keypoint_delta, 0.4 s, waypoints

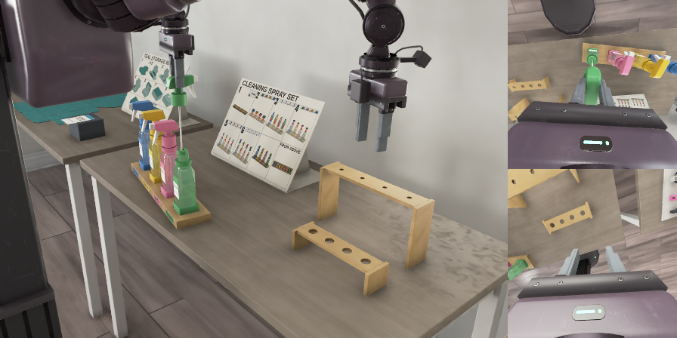R 217 315 864, -1 100 0, 40 0 -92, 50. L -193 293 1231, 0 100 -1, -47 1 88, 23. Base. Camera 679, 0 40 92, 100 0 0

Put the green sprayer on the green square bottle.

R500500500 L500577500509501478492501521 B500500500
